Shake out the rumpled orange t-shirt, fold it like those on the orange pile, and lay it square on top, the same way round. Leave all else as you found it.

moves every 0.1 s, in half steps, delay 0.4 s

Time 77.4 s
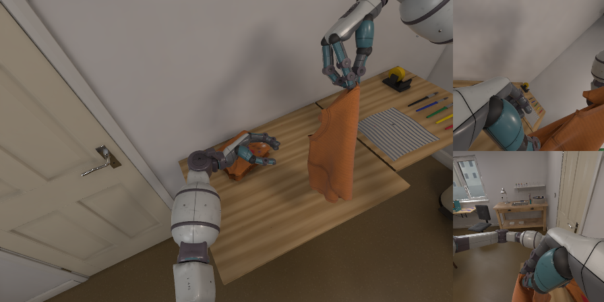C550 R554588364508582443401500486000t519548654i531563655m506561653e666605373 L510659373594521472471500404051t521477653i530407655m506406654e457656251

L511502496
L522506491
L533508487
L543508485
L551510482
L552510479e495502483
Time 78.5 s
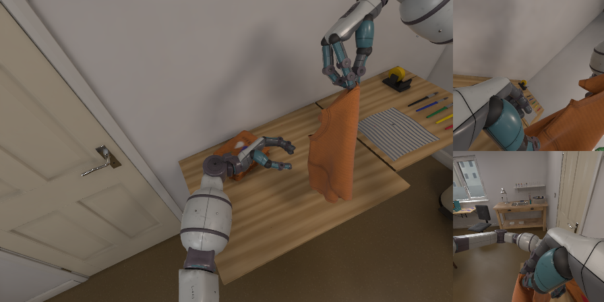C550 R554588364508582443401499486000t519548654i531563655m506561653e666605373 L524662368594521472471500404051t521477653i530407655m506406654e456657246

L537510485
L528506489
L519506493
L509504496
hold
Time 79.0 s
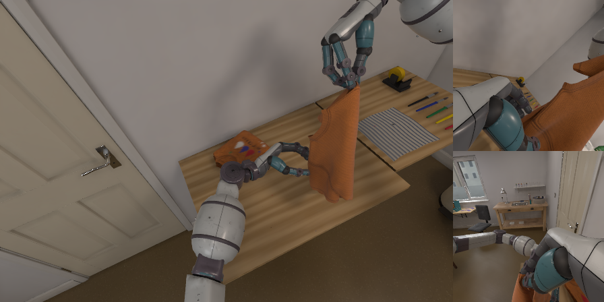C550 R554588364508582443401499486000t519548654i531563655m506561653e666605373 L537665363594521472471500404051t521477653i530407655m506406654e456660242

hold
hold
hold
hold
hold
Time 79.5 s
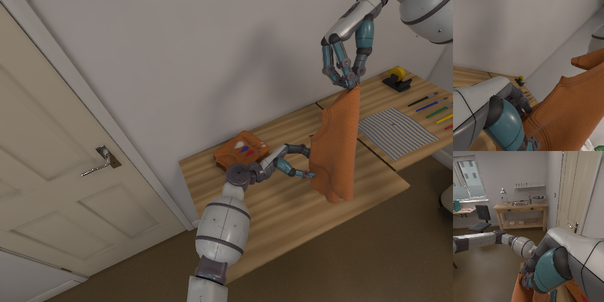C550 R554588364508582443401500486000t519548654i531563655m506561653e666605373 L541666361594521472471500404051t521477653i530407655m506406654e456661241

hold
Lt500498500i500502500m500502500
Lt500495500i500505500m500505500
hold
Lt500496500i500505500m500505500
Lt500496500i500505500m500505500
Li500505500m500505500
Lt500496500i500505500m500505500
Lt500496500i500505500m500505500
Lt500496500i500505500m500505500
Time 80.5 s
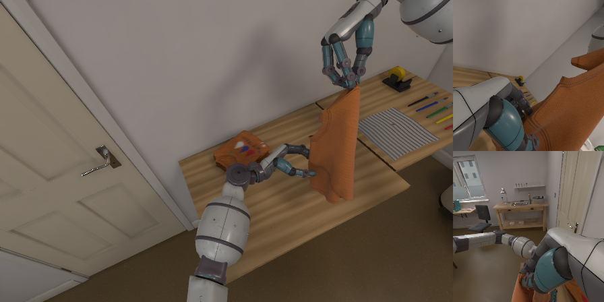C550 R554588364508582443401500486000t519548654i531563655m506561653e666605373 L541666361594521472471500404040t522473653i530412655m506412654e456661241

Lt500496500i500505500m500505500
Lt500496500i500505500m500505500
Lt499496500i500505500m500505500
Lt499495500i500505500m500505500
Lt500495500i500505500m500505500
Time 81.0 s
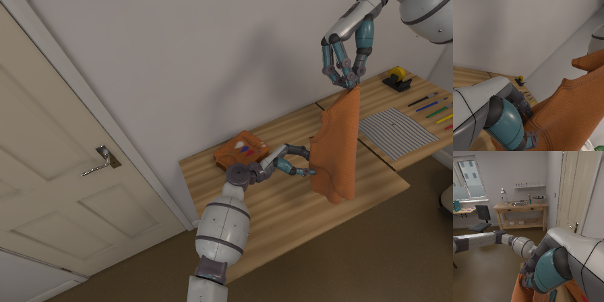C550 R554588364508582443401500486000t519548654i531563655m506561653e666605373 L541666361594521472471500404027t522467653i530420655m506420654e456661241

Lt500495500i500505500m500505500
Lt500495500i500505500m500505500
Lt500495500i500505500m499505500
Lt500495500i500506500m499505500
Lt500495500i500506500m500505500
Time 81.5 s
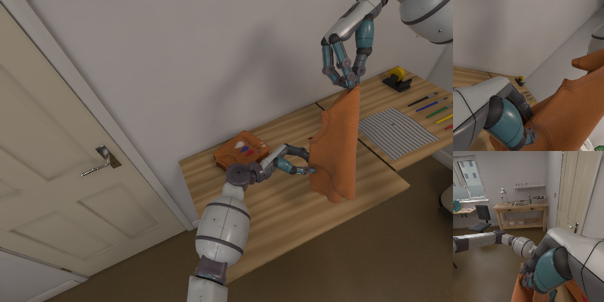C550 R554588364508582443401500486000t519548654i531563655m506561653e666605373 L541666361594521472471500404013t521461653i530428655m506427655e456661241

Lt500495500i500506500m500506500
Lt500494500i500506499m500506500
Lt500492499
Lt501488497i500509497m501504498
Lt502473490i499518493m501509495
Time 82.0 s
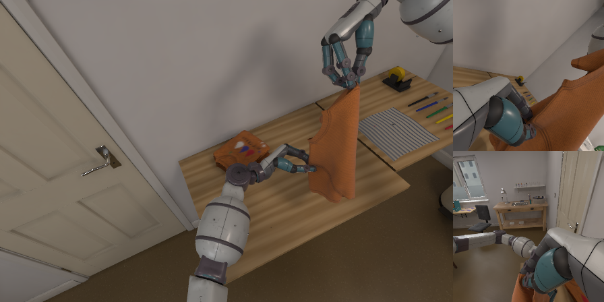C550 R554588364508582443401500486000t519548654i531563655m506561653e666605373 L541666361594521472471500404000t522455654i530434656m506435655e456661241

Lt504461482i498527487m502513492
Lt505458480i497529486m501514492
hold
hold
hold
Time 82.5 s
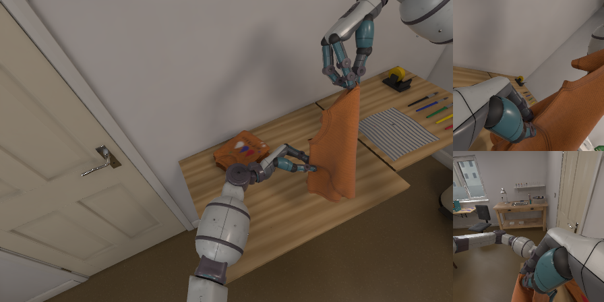C550 R554588364508582443401500486000t519548654i531563655m506561653e666605373 L541666361594521472471500404000t522454655i532436655m506439655e456661241

hold
Lm496514492
hold
hold
hold
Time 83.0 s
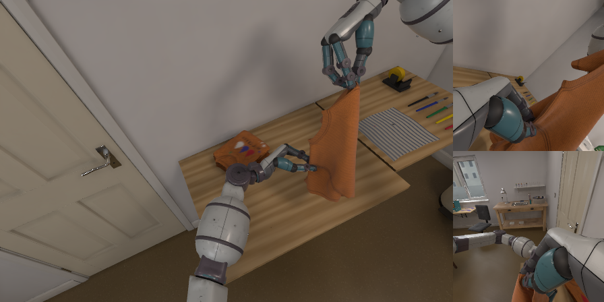C550 R554588364508582443401500486000t519548654i531563655m506561653e666605373 L541666361594521472471500404000t523454654i530436655m511438655e456661241

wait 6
R500500500 L497498499
R501502502500502500500 L497496499499498503500e492486497
R502504506500506500500 L495490498500496504500
R505504507503510501500 L494482496500494506500
R509504507503512501500 L489476494502492510500
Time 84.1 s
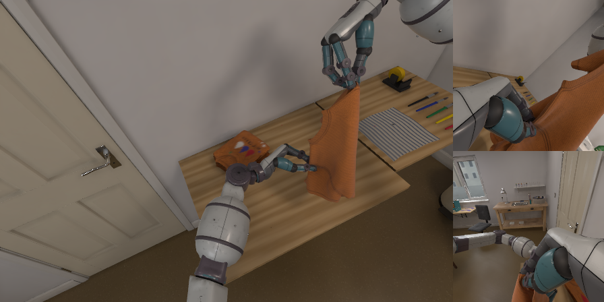C550 R554588364508582443401500486000t519548654i531563655m506561653e666605373 L541666361594521472471500404000t523454654i530436655m510438655e456661241

R511506506503516501500 L486474493503490512500
R512512508503518503500 L484470491501488513500
R513512512503520503500 L479466491501486514500
R514514514503522503500 L477460490502486516500
R516514513503524503500e551502493 L478460489503484518500
